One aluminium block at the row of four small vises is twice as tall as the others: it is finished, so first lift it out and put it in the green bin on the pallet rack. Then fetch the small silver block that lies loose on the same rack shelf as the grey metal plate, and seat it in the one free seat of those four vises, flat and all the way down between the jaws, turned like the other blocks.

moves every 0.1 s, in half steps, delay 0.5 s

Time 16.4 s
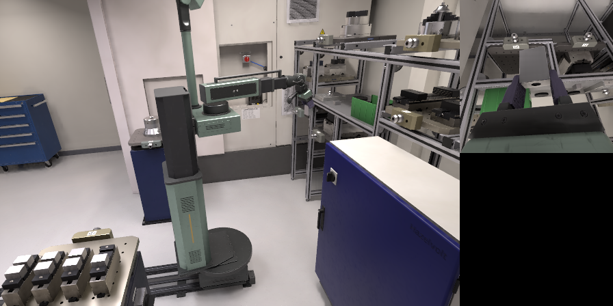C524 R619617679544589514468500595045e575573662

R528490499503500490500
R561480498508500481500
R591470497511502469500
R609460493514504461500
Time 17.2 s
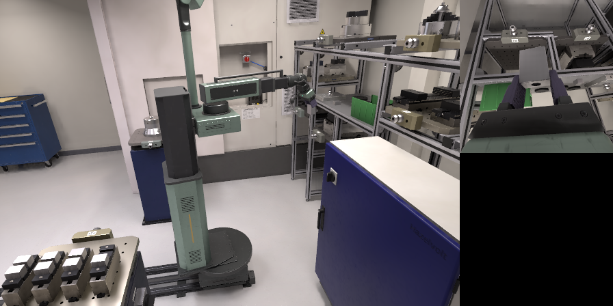C524 R625615678550585517468500595045e578573661

R608438469510506459500
R606438467508506461500
R600448466505508466500
R596464464504508478500
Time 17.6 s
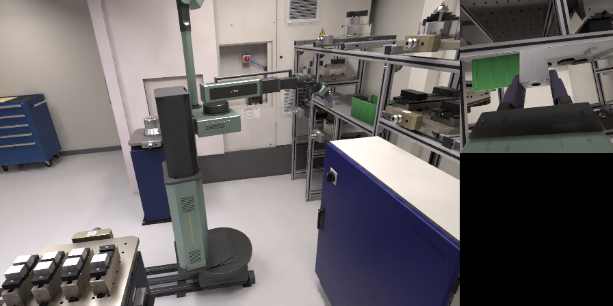C524 R650605676572565522471500596045e591573657

R596500466500508500500
R594536467496508522500
R578564480492504539500
R559576492491502549500
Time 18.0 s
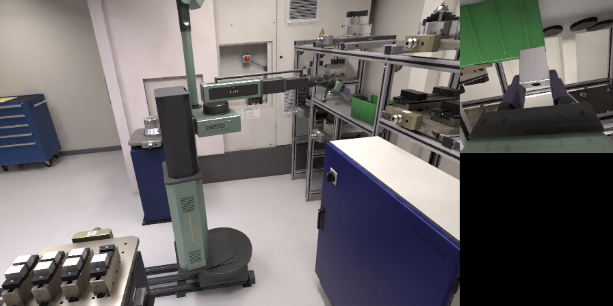C524 R674593669589540523475501597045e606573652

R552570501491502549500
R550562505493502548500
R538550504494502542500
R520540502494502536500
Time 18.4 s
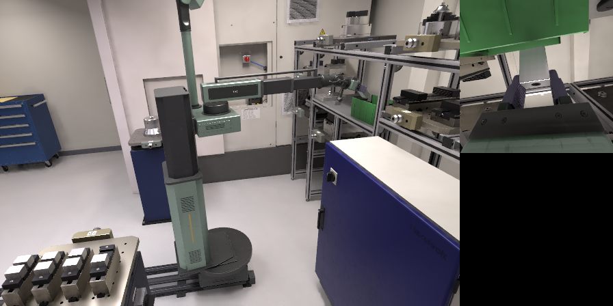C524 R695592662590539517481502598044e626573649

R506530503495502530500
R502524500495500526500
R498518500498500520500
R494512499499500514500
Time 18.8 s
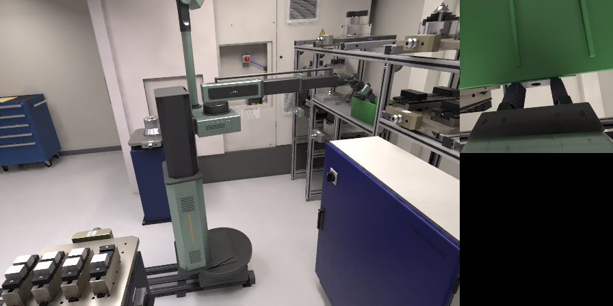C524 R708608661570570513481501598044e649573651

R494506499499500508500
hold
hold
R500500500
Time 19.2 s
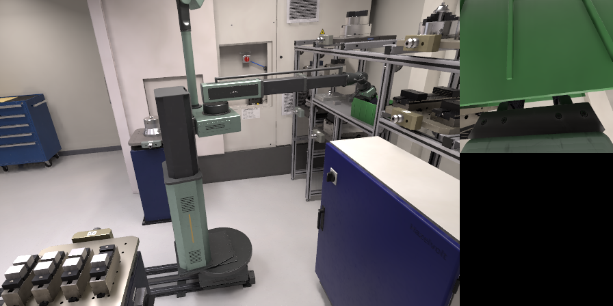C524 R710615662551585509482500598044e661573653

hold
hold
hold
hold
